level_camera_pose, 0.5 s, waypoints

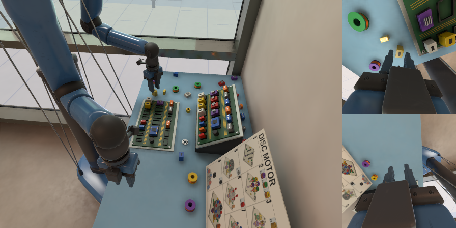R -138 571 287, 0 100 0, -98 0 20, 30. L -94 711 895, 0 100 0, -70 0 -71, 32. Base. Camera 761, 0 72 70, 100 0 0
R466643322500600500402500520030 L476678474500600500430500429032 B500500500

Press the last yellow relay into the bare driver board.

L477682474
